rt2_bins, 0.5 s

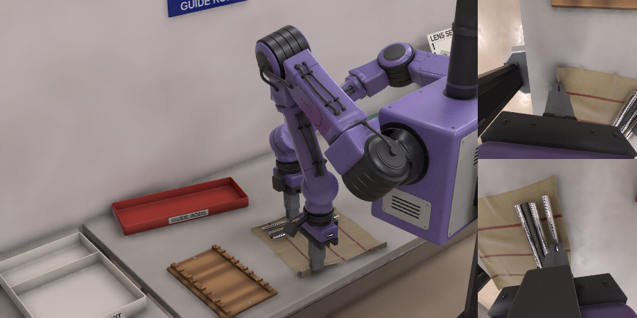R 467 19 825, -13 4 -99, 95 -26 -14, 4. L 282 140 822, 1 -1 -100, 96 -28 1, 2. Base. Camera -581 1209 1815, 64 -61 -46, -70 -72 -2

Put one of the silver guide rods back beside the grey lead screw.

0 132 127 128 128 128 128 237 128 128 128 128 128 128 248 128 128 128
